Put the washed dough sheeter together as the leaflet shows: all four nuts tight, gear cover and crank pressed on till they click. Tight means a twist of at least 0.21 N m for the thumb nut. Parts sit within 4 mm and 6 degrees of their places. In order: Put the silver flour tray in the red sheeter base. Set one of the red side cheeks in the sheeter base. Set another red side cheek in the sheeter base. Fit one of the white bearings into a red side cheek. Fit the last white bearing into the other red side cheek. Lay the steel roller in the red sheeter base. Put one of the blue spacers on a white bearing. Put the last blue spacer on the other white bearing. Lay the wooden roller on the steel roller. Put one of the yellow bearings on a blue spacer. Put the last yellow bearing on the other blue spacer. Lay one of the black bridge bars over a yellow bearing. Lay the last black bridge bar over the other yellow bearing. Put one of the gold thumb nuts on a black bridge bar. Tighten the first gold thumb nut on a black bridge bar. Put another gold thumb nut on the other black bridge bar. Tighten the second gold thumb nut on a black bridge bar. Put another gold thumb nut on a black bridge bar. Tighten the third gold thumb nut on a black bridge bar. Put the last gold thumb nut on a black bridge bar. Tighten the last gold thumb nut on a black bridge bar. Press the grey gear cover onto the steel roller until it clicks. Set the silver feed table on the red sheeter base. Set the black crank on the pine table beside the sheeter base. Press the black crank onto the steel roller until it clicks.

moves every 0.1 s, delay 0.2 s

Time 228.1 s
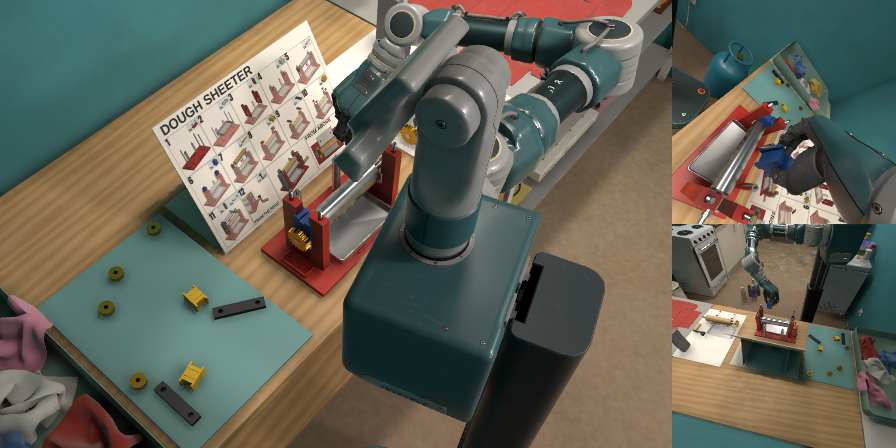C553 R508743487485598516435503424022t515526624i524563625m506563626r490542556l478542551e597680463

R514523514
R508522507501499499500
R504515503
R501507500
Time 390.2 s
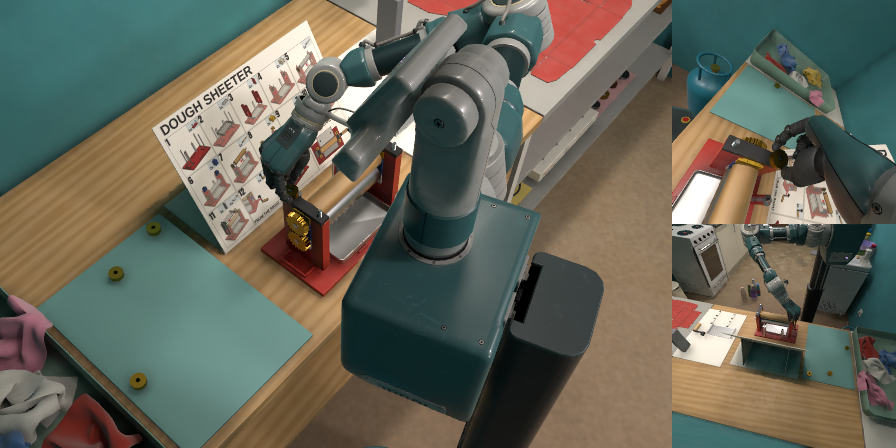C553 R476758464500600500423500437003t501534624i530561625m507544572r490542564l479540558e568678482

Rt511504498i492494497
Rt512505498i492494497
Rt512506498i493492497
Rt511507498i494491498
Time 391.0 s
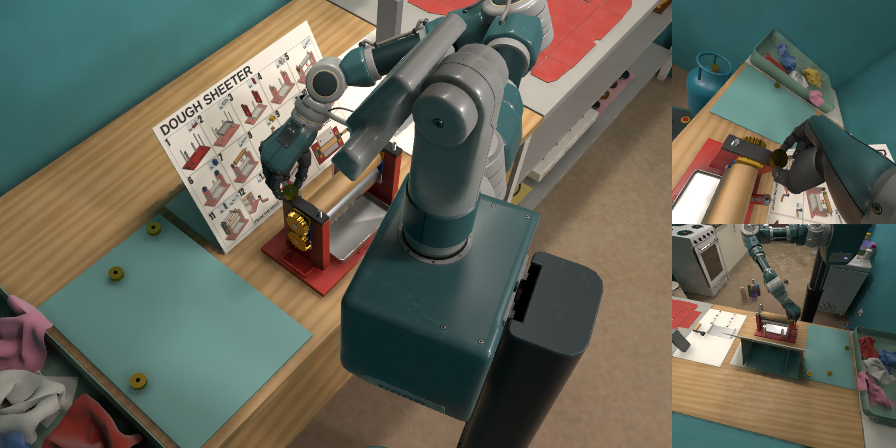C553 R476758464500600500423500437012t514528624i515567625m507544573r490542565l479540559e568678482

Rt497496500i502503500
Rt489500500i509500500
Rt483505500i515495500
Rt484509500i515492500
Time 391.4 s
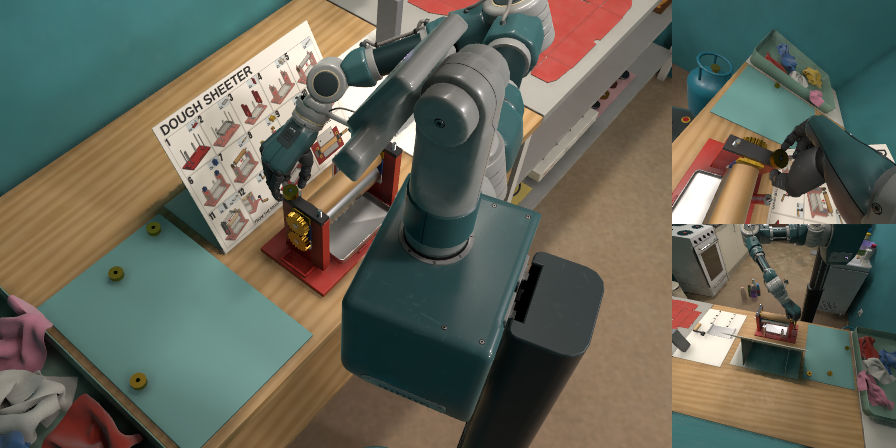C553 R476758464500600500423500437020t514523624i516571625m507544573r490542565l479540559e568678482

Rt492509500i509492499
Rt501510499i500491498
Rt507510499i494490498
Rt508509499i494490498
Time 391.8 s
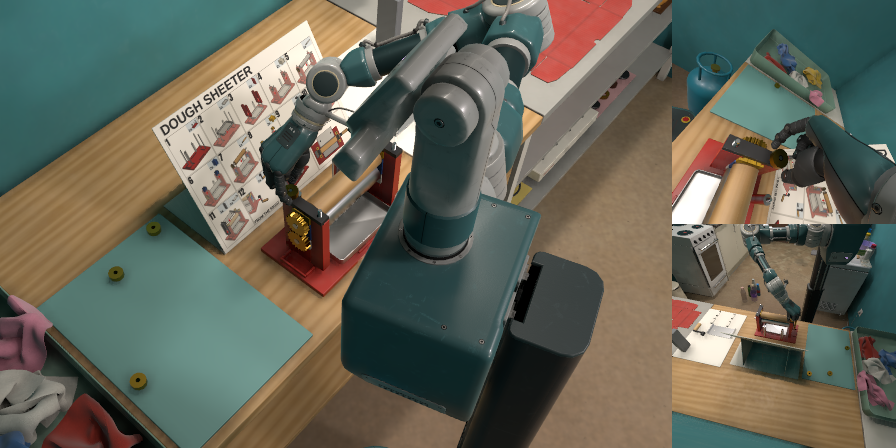C553 R476758464500600500423500437007t497531624i533563625m507544573r490542565l479540559e568678482

Rt508504500i495493498
Rt509504500i495494498
Rt509503499i493494497
Rt510504498i493494497
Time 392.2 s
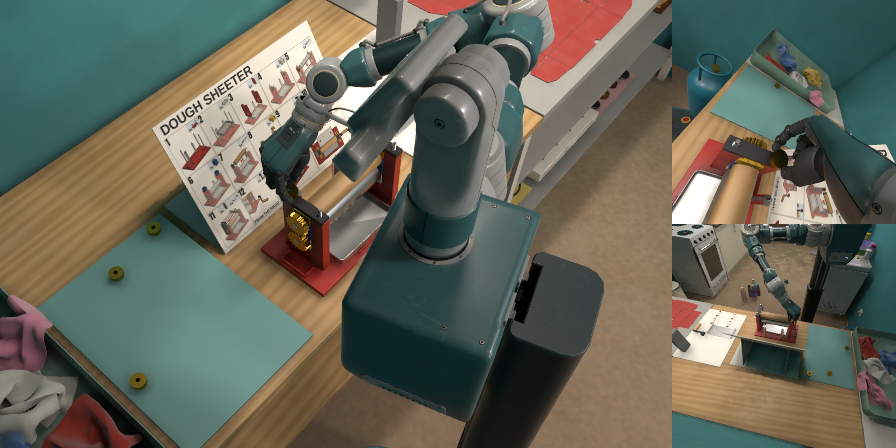C553 R476758464500600500423500437003t501534624i530561625m507544573r490542565l479540559e568678482

Rt510505498i492494497
Rt511506498i493493497
Rt510507498i493492498
Rt509508498
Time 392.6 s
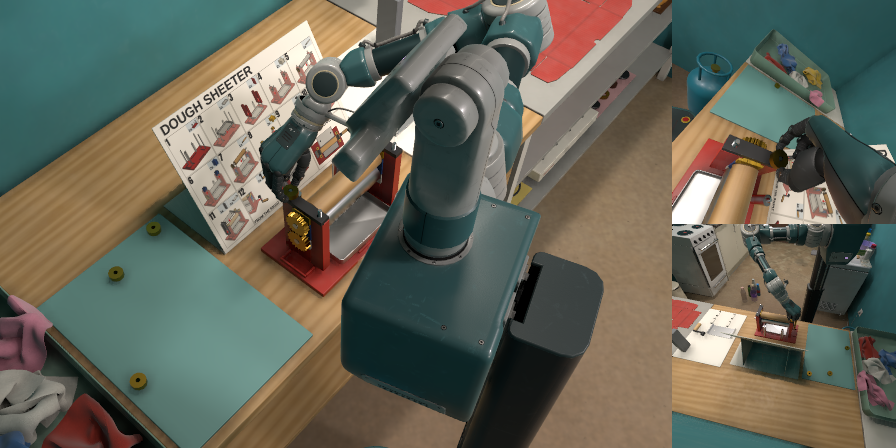C553 R476758464500600500423500437010t508530624i522565625m507544573r490542565l479540559e567678482

hold
Rt503497500i498503500
Rt502494500i498505500
Rt500494500i500505500
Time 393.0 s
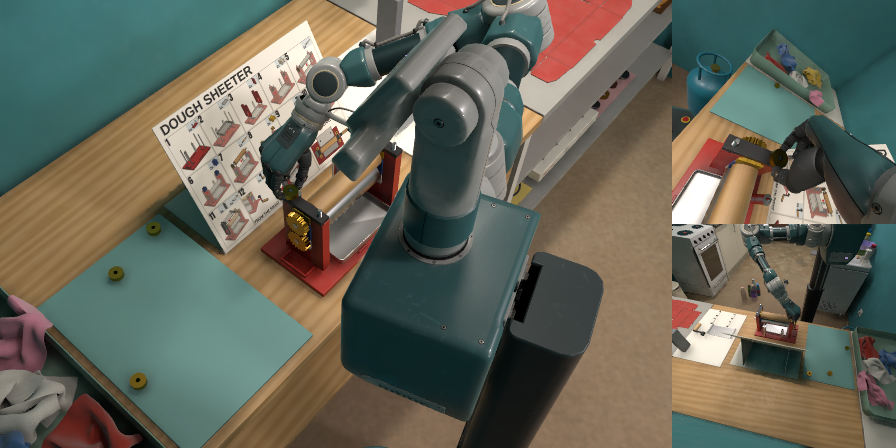C553 R476758464500600500423500437012t515528624i516567625m507544573r490542565l479540559e568678482

Rt493497500i507502500
Rt485503500i514497500
Rt482508499i516493499
Rt488509499i511492499
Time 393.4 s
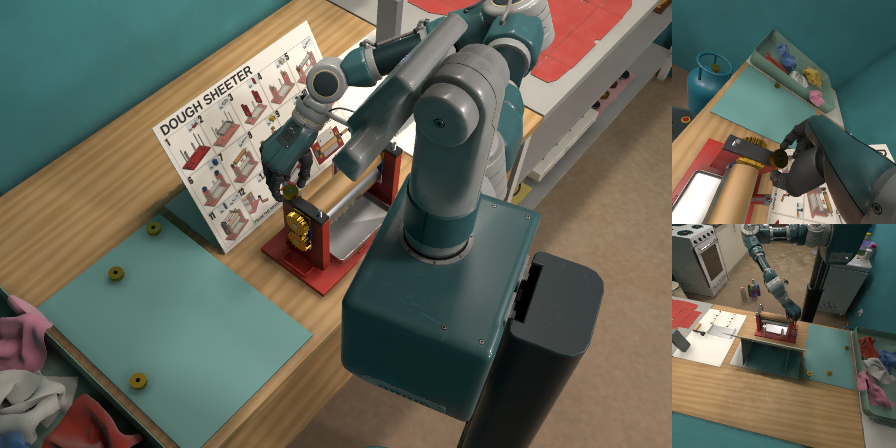C553 R476758464500600500423500437020t512523624i519571625m507544573r490542565l479540559e568678482

Rt497509500i503492499
Rt505510500i496490499
Rt508510499i493490498
Rt508505500i495493498
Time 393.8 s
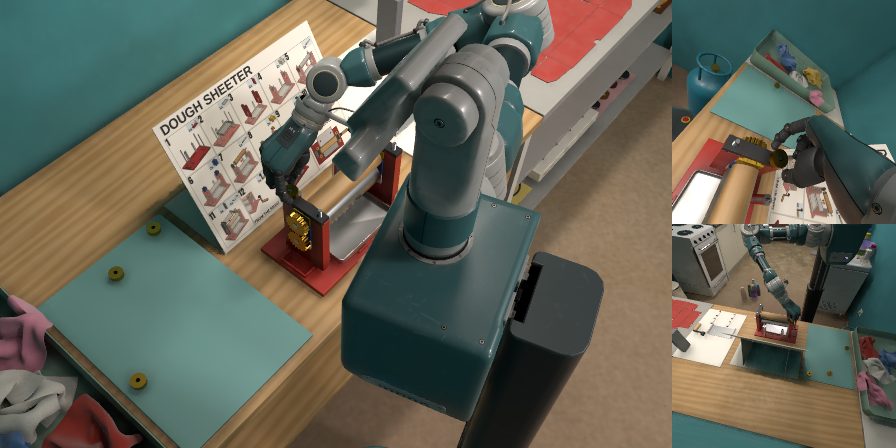C553 R476758464500600500423500437007t497532624i533563625m507544573r490542565l479540559e568678482

Rt508503500i495494498
Rt509503500i495495498
Rt510503499i494495498
Rt511504498i493495497
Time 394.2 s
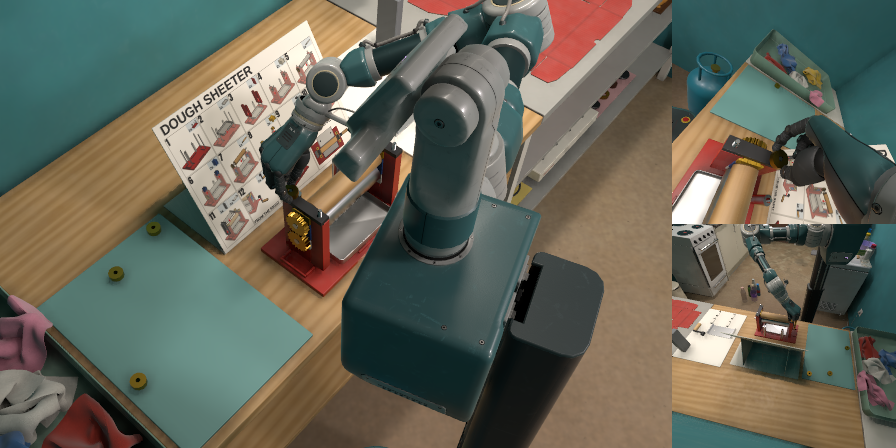C553 R476758464500600500423500437003t502534624i529561625m507544573r490542565l479540559e568678482

Rt511505498i492494497
Rt511506497i492493497
Rt511508498i494492498
hold
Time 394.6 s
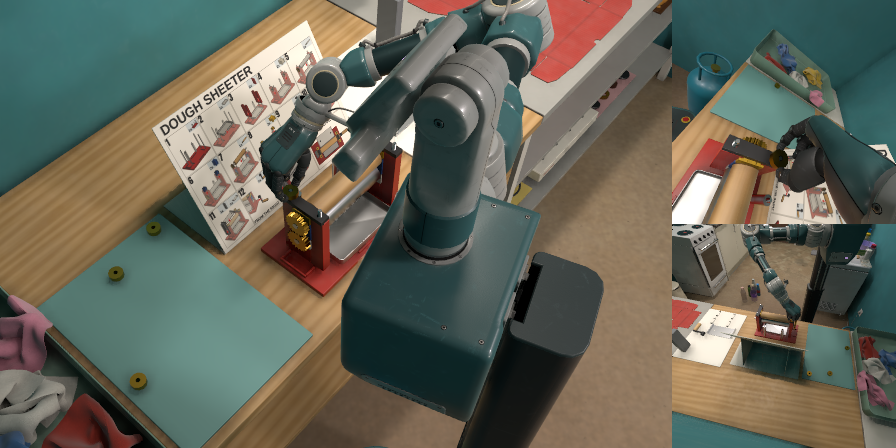C553 R476758464500600500423500436010t509530624i521565625m507544573r490542565l479540559e567678482

Rt505498500i497502500
Rt504495500i498505500
Rt503494500i499505500
Rt496496500i504503500
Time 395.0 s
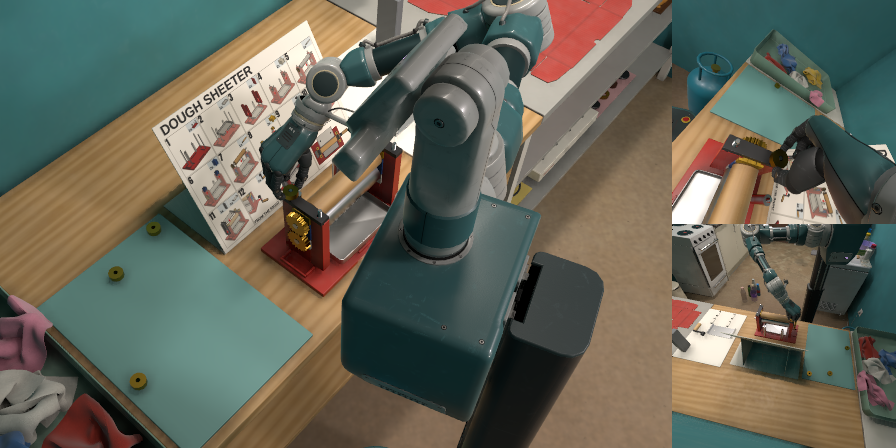C553 R476758464500600500423500436013t514528624i515567625m507544573r490542565l479540559e567678482

Rt487501500i511499500
Rt482506500i516494500
Rt484509500i514492500
Rt494509499i507492499
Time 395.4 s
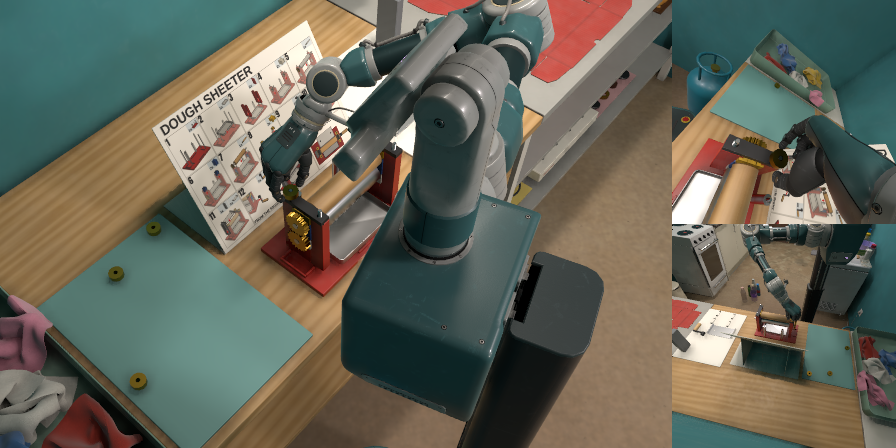C553 R476758464500600500423500437019t508523624i523570625m507544573r490542565l479540559e568678482

Rt503510499i498491498
Rt508511499i494490498
Rt509506500i494492498
Ri495494498
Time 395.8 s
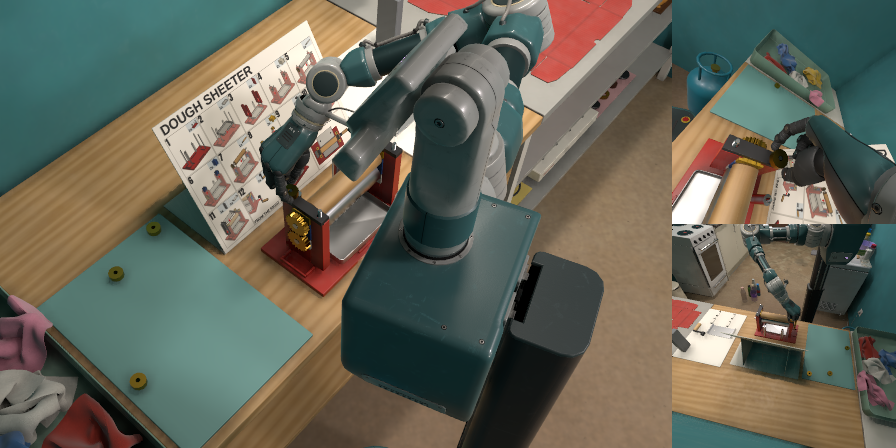C553 R476758464500600500423500437002t500535624i531560624m507544573r490542565l479540559e568678482

Rt508503500i495494498
Rt509503499i494495498
Rt511503499i493495498
Rt513503498i492495497
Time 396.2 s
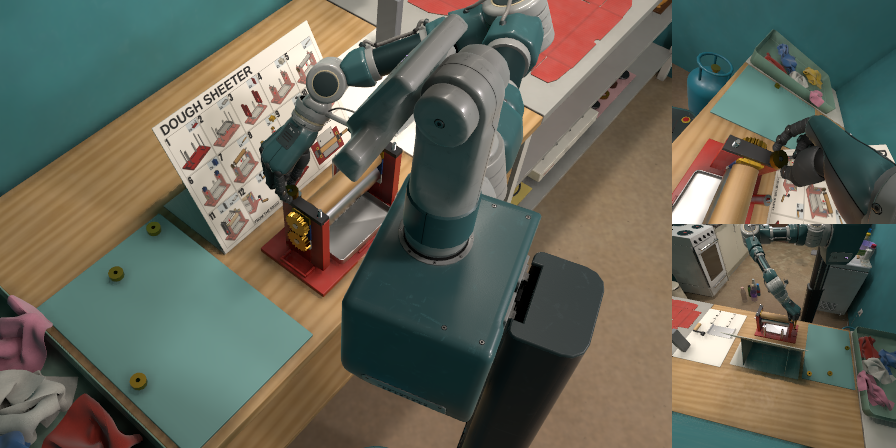C553 R476758464500600500423500436003t501535624i528561625m507544573r490542565l479540559e568678482

Rt513504498i492494497
Rt514506498i493493497
Ri495492498
Rt509498500i496501500
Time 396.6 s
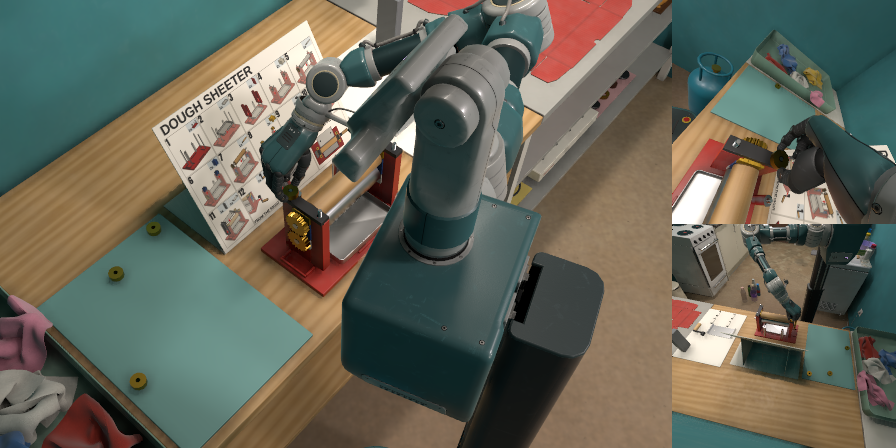C553 R476758463500600500423500436009t506530623i521565625m507544573r490542565l479540559e567678482

Rt508496500i497504500
Rt506494500i499505500
Rt499496500i501504500
Rt491499500i509501500
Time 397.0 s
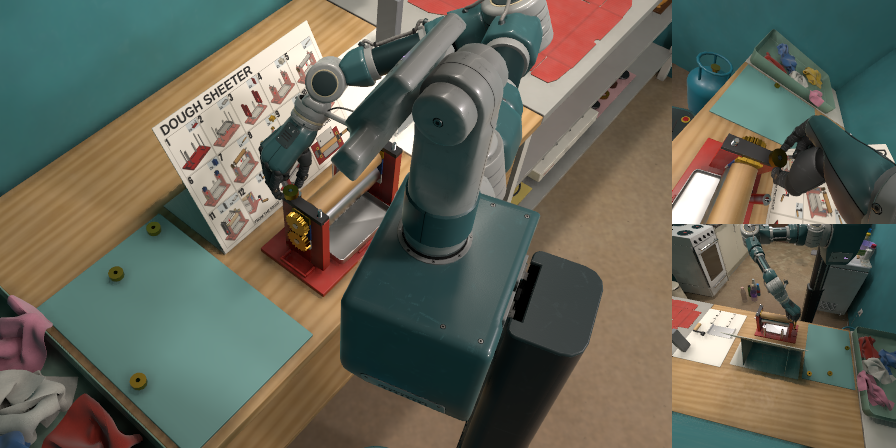C553 R476758464500600500423500436016t516526623i515569625m507544573r490542565l479540559e567678482

R500500498t484504500i515496500
Rt483508500i516492500
Rt489508500i509492499
Rt499509500i501491499
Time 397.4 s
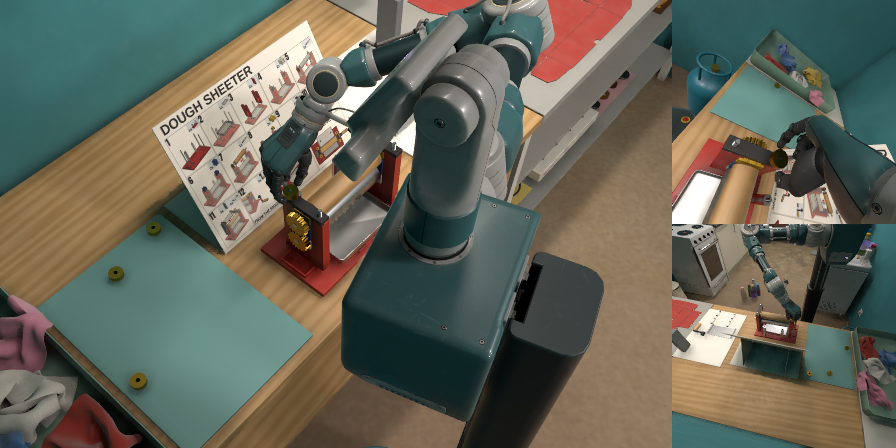C553 R476758464500600500423500437018t507524624i524570625m507544573r490542565l479540559e568678482

Rt506510500i495490498
Rt509510499i494490498
Rt508505500i494493498
Rt509504500
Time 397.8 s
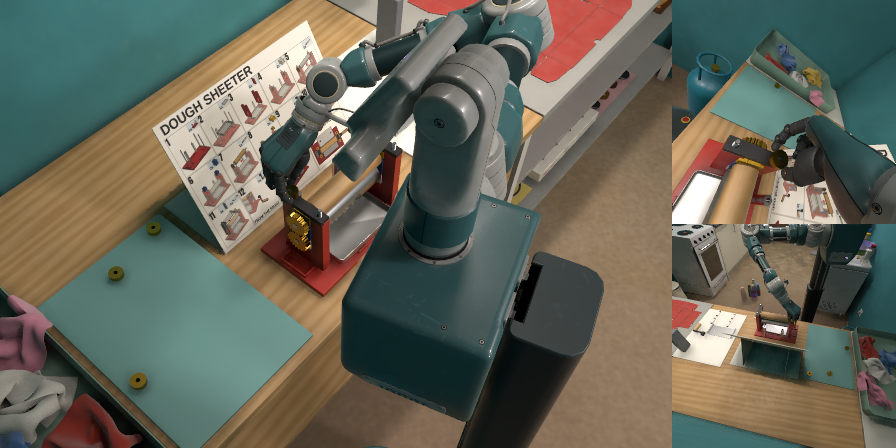C553 R476758464500600500423500437003t500535624i531560625m507544573r490542565l479540559e568678482

Rt510504499i494494497
Rt511504499i493494497
Rt512504498i492494497
Rt513504499i492494498
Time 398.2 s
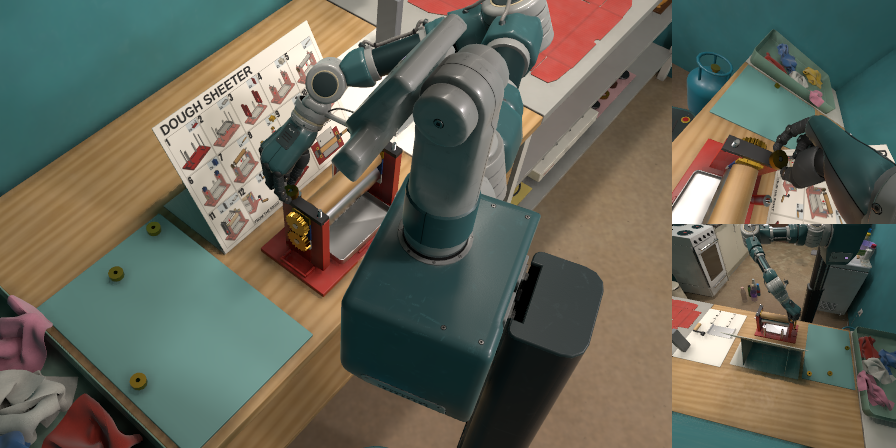C553 R476758464500600500423500436004t501534623i527562625m507544573r490542565l479540559e567678482

Rt514504499i493493498
Rt515505499i495493498
Rt515506499
Rt510502500i499495499
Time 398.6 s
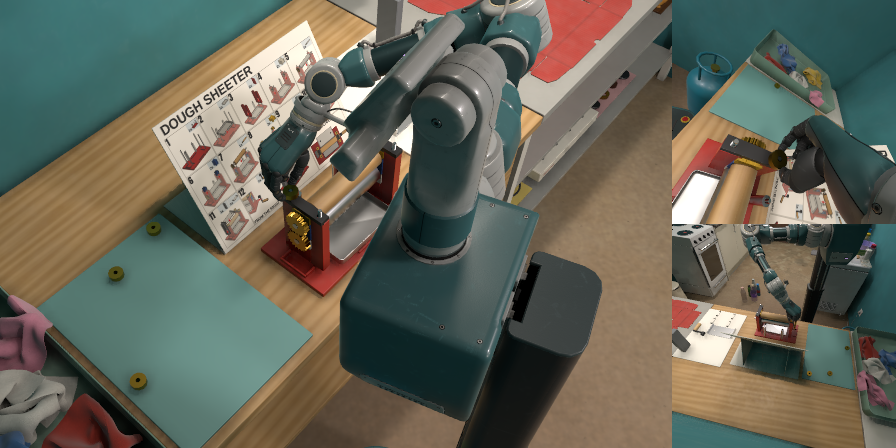C553 R476759464500600500423500436007t504532623i519565625m507544573r490542565l479540559e567678482

Rt509495501i499502500
Rt507492501i499506500
Ri499505500
Rt502496500
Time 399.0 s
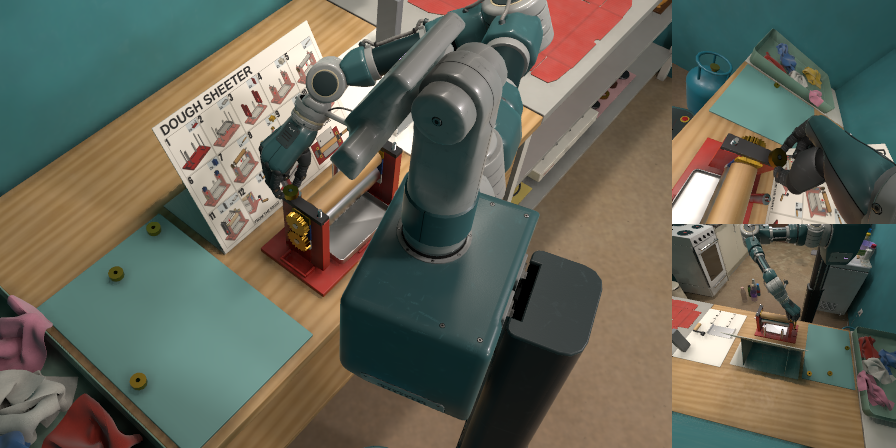C553 R476758464500600500423500437013t513528624i515567625m507544573r490542565l479540559e568678482

Rt499498500i500502500
Ri501501500
Rt501500500i500499500
Rt500500501i500499500
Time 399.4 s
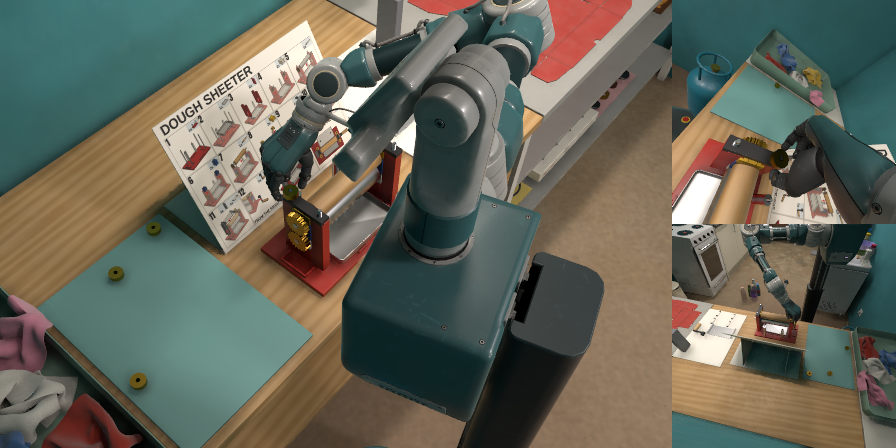C553 R476758464500600500423500437020t516523624i514572625m507544573r490542565l479540559e568678482

Rt499500500m499500501r500499501l500499501
hold
Rt499498500i500502500
R501500499
Ri500502500
R501500498t500499500
R501500498
R501501498
